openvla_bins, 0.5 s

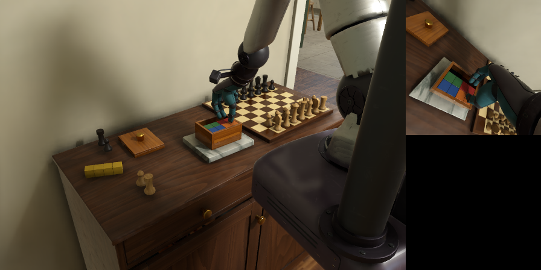R 69 -57 979, 11 86 50, -56 -36 74, 29, tips 15 25 124, 24 68 125, 6 69 126, -10 40 65, -21 40 59. Base. Camera 537, -1 -86 -51

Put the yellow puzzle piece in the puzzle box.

113 117 114 129 131 131 80 128 128 128 128 129 128 128 128 128 128 128 129 128 128 128 128 128 128
